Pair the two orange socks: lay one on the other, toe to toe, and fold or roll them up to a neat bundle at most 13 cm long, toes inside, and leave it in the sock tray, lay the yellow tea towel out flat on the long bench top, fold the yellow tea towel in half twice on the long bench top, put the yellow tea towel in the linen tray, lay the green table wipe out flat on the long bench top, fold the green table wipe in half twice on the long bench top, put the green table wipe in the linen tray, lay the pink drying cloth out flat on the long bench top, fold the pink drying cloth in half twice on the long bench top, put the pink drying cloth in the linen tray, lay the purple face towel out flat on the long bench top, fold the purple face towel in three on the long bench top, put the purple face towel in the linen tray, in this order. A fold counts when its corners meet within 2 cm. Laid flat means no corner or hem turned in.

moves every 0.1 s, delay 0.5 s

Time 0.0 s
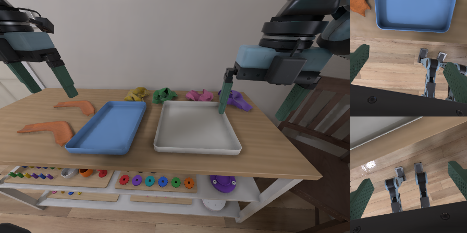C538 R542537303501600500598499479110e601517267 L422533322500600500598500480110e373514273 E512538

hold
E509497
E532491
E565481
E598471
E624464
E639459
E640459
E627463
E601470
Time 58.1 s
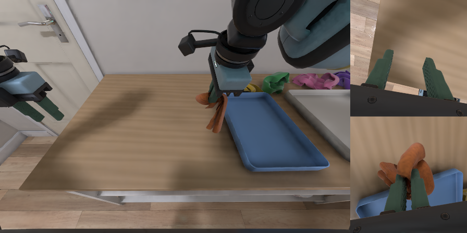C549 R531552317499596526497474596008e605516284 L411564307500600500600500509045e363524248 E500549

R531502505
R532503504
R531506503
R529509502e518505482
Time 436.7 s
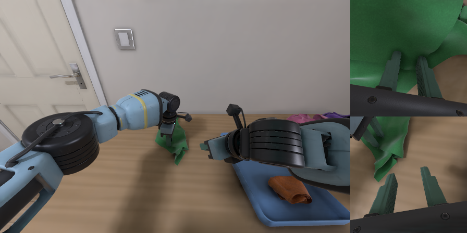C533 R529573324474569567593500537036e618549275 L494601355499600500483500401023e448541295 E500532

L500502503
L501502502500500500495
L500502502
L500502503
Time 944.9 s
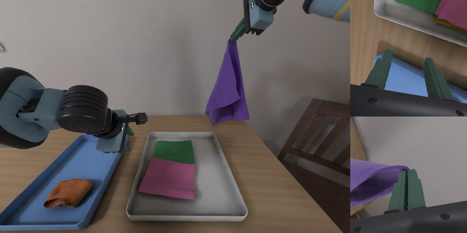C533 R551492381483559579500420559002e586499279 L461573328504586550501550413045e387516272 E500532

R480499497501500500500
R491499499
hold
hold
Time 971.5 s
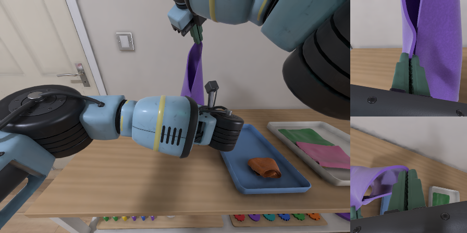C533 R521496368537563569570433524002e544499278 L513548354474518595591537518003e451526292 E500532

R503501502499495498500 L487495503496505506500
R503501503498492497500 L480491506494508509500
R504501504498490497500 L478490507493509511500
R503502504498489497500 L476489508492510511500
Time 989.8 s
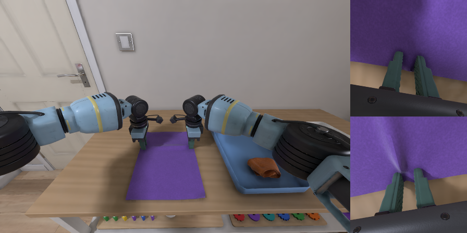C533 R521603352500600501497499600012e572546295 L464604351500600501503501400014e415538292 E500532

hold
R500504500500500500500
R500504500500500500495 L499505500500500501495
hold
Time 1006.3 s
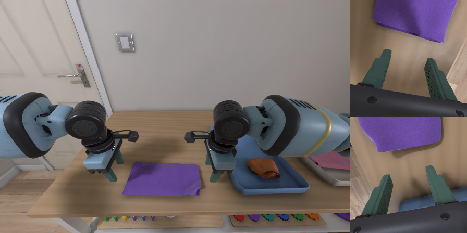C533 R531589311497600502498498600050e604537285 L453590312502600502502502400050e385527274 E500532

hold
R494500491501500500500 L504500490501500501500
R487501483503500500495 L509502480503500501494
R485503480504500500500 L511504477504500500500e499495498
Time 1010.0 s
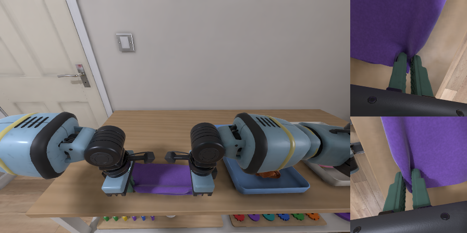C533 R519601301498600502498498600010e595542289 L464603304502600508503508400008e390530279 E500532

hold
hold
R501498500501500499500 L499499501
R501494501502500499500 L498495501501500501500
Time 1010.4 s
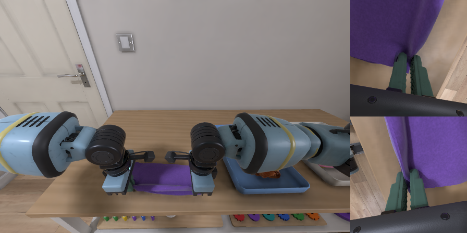C533 R518601301497600502498498600007e595542289 L464603304502600508503508400008e390530279 E500532

R501490503503500500500 L498491502502500501500
R501488505504500500500 L499489503502500500500
R501487506504500500490 L499487504502500500500
R500487507504500500500 L498487506502500500500
R500488509504500500500 L499488507503500500500
R500490510504500500500 L500489507
R500492508504500500500 L500492506502500500500
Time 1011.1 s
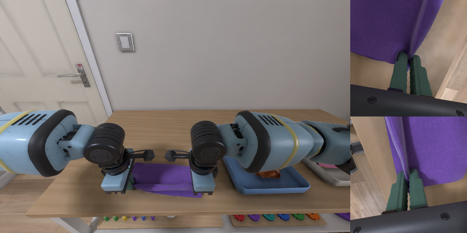C533 R519597301498600506498494600005e595539289 L463600304501600509502509400006e390528278 E500532

R500495506 L499495504
L499497502
hold
hold
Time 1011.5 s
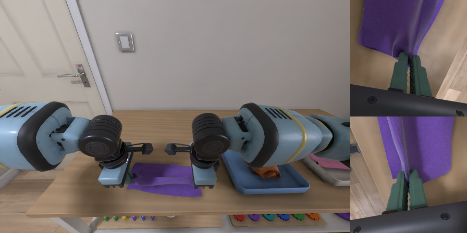C533 R519592305498599512498488599005e596537289 L463594307501599513502513401006e389526277 E500532

hold
R501496504501500500500 L500496503
R501491508 L500492506501500500500
R501488511501500500500 L499488510
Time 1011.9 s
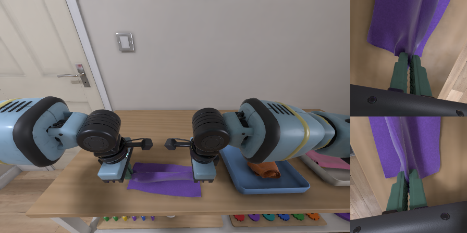C533 R519590307498599514499486599005e595536289 L463592308501599514502514401006e389525277 E500532

R501488513502500500500 L498486512502500500500
R501487515e499490499 L498486513
R501487516502500500500 L499486514502500501500
R500488517503500500500 L500487515
R500490518 L500488516502500500500
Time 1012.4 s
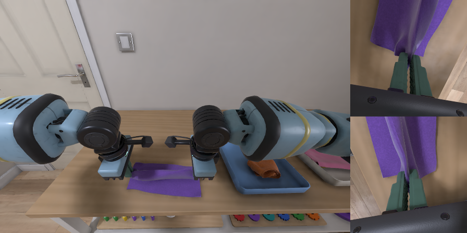C533 R519588309498599515499485599005e595535289 L463590310501599515502515401006e390524277 E500532

R500490519502500500500 L499489518502500500500e505494501
R500490518502500500500 L499491518
R500491518502500500500 L499492518502500500500
R500492518502500500500 L499492520
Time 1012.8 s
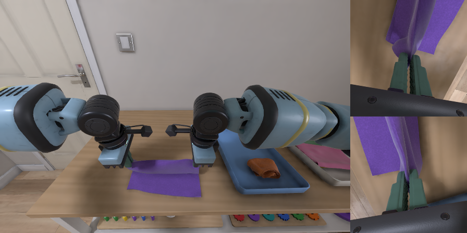C533 R519582317497598518499482598005e594532289 L462584317501598518502517402006e391522277 E500532

R500495519 L499494520
R501496521e493496501 L500495519
R501497521 L500496519
R500497520 L499498520501500501500
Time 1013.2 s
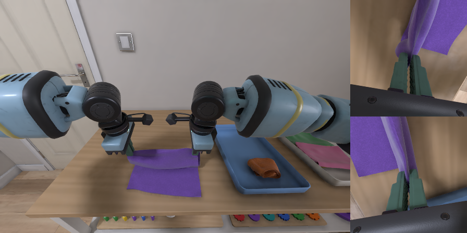C533 R519578323497598519499481598005e592530289 L462579323501598519502519402006e393520278 E500532

R500500520501500499500 L499502520
R500498521 L500500520
R500500520 L500501520
R499502519 L500502519
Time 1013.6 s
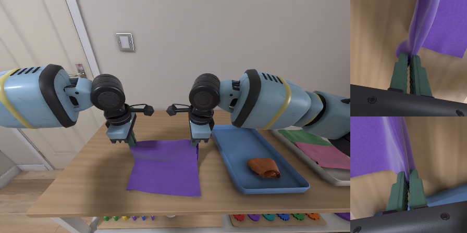C533 R519578334497598520499479598005e589531291 L462579334502598521502521402006e396521281 E500532

R499507513 L499507513
R500512505 L499511504
R500514496 L500513495501500500500
R500513490502500500500 L500513490502500500500
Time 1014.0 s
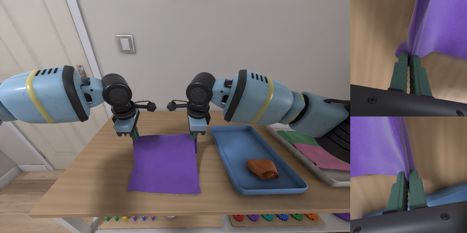C533 R519578342498598521499479598005e585532292 L462579342501598521502521402006e401523284 E500532

R501509489 L500510489
R501506492 L500506492
R500503496e504498499 L500503496
Le499499499
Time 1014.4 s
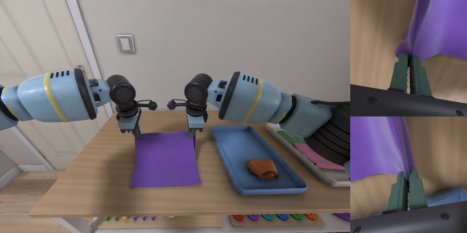C533 R519581345498598521498479598005e583535292 L462582345501598521502521402006e402525285 E500532

L499500499500500500500
R500497500
L500503499
L500500501
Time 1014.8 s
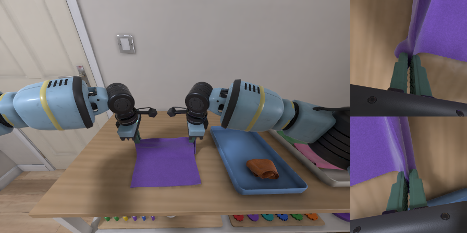C533 R519585341498597522498477597005e586535292 L462586341501597523502523403006e399527284 E500532

hold
hold
hold
hold
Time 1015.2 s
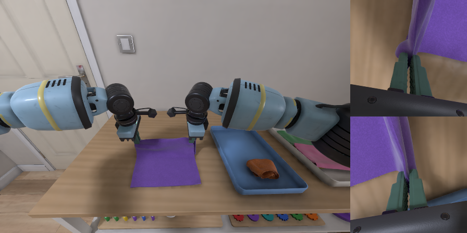C533 R519585341498597522498478597005e586534292 L462586341501597523502523403006e399526284 E500532

hold
R501500497502499500500 L500499496501499500500
R501499494503499500500 L500498492502499500500
R502499492503498501500 L500497488503498500500
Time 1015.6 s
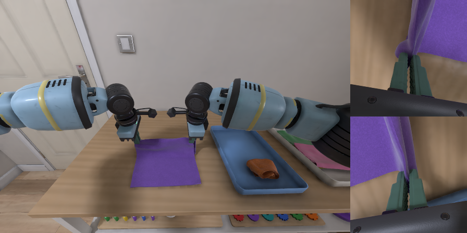C533 R519584341498597522499478597005e586534292 L462586341501597523502523403006e399526284 E500532

R502500490504498500500 L500498485504498500500
R502503489505498500500 L500501484505498501500
R501505489505498500500 L500505485505498501500
R501509489505499500500 L500508487505499500500
R501511490505499500500 L499511488504499500500
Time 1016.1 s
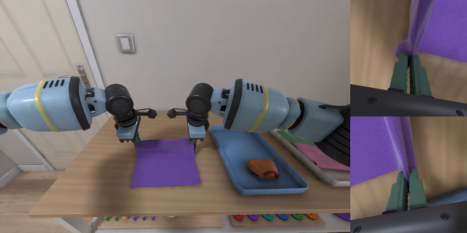C533 R519584340497597525497475597005e589534291 L462585339501597524503524403006e397525282 E500532

R501512490504499500500 L499512489504499501500
R501512491504499500500 L500512490504499501500
R502512491505499500500 L501512489504499500500e497501498
R502512490505499500500e507503497 L500512488505499500500
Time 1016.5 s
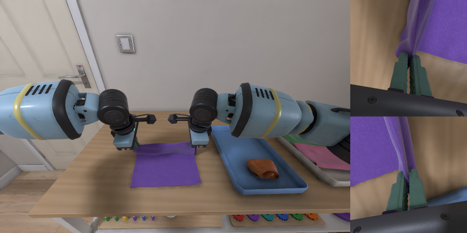C533 R520587334496595532495468594005e593534290 L462587332500594533506533406006e394525280 E500532

R502511489505500500500 L500511488505500501500e498503499
R502509490505500501500e506502498 L501510489505500501500
R502510492504499500500 L500511491503499501500
R501502497 L501504495503499500500
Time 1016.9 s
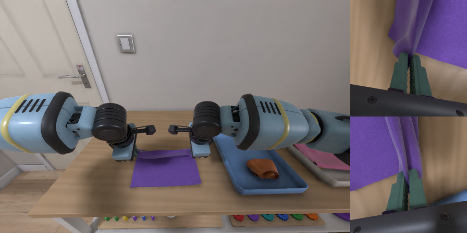C533 R520591331495593537494462592005e596537289 L462591328499593538507538408006e392526279 E500532

R501503498501500500500
hold
hold
R500499500
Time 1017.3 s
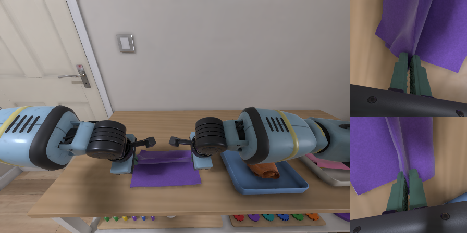C533 R521595326494590544493456589005e598537288 L463595322498590544507544411006e391527279 E500532

hold
R500499499 L499499499
R500499498501500500500 L500498498
R500498497 L500498496
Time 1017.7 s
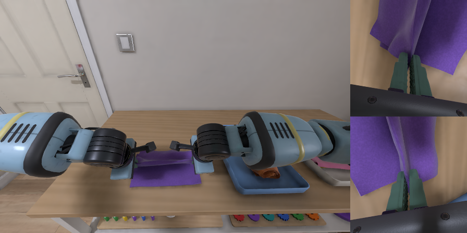C533 R521596325494589545493455589005e598538288 L463596321498589546508546411006e391527279 E500532

R501497495501499500500 L500497493501499501500
R501497494502499500500 L500497492
R501498494 L501498492501499500500
R501500493501499500500 L501500492501499500500
R500501493501499500500 L500501492502499500500
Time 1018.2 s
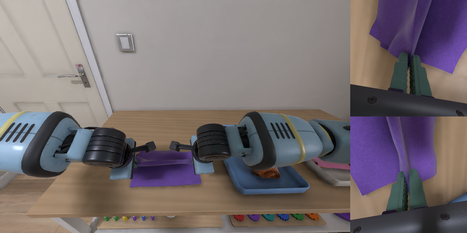C533 R521595324494589546493454589005e598538288 L463595321498589546508546411006e391527279 E500532

R500502494501499500500 L500501493
R501502496501499500500 L499502495
L500502497500499501500
L500501498
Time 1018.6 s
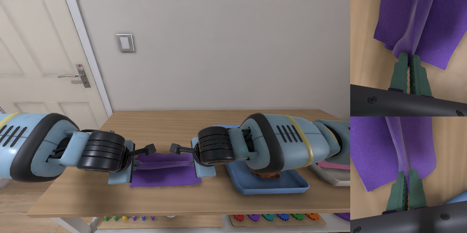C533 R521595321493588547492452588005e600537287 L464594317497588548509548413006e391526279 E500532

hold
R500500500
hold
R500500499
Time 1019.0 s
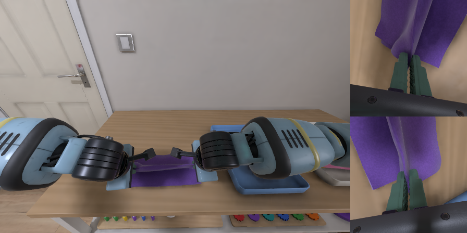C533 R521595320493587548491452587005e600538287 L464595315497587549510549413006e391527279 E500532

R500500497501500500500 L499500498501500500500
R500500496502500500500 L499500495
R501500495 L499500493501500500500
R501500494 L499500493
R500501493501500499500 L499501493
R500501493 L500501494
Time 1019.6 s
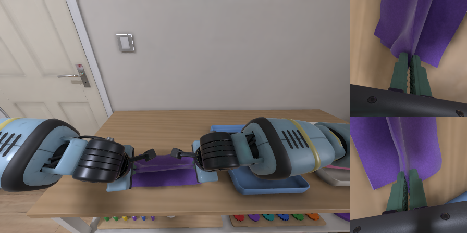C533 R521595319493587548491452587005e600538287 L464595315496587549510549413006e391527279 E500532

R500502495 L500502496
L500501497
hold
L500500500
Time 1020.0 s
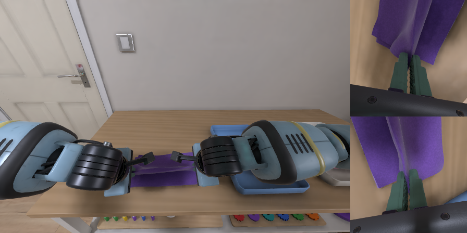C533 R521595317492587549491450586005e600538287 L463595312497587550510550414006e390527278 E500532

hold
hold
hold
R500500497 L500500498501500501500
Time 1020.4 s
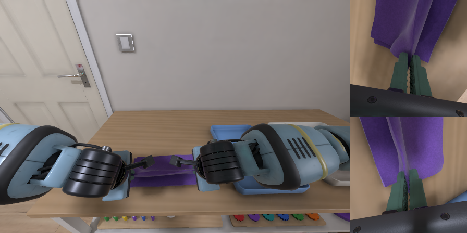C533 R521596315493587550491450586005e600538287 L463596310497587550510550414006e391527278 E500532

R500500494501500500500 L500500495
R500500493 L500501493501500500500
R501500492501500500500 L499501493501500500500
R501501491502500500500 L499502493e501498500
R501502492 L500503493501500500500
R501504493501501500500e499499500 L500505493502501500500
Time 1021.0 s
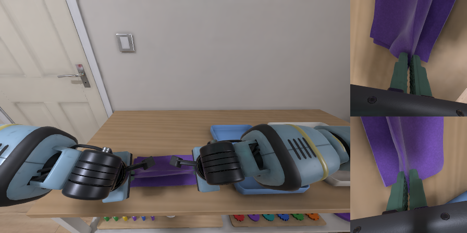C533 R521596314493586550491449586005e600538287 L464596309496586550509551414006e391527279 E500532

R500505493501501500500 L499506494
R500504495 L500505496
R500504497501500500500 L500504498
L500501499
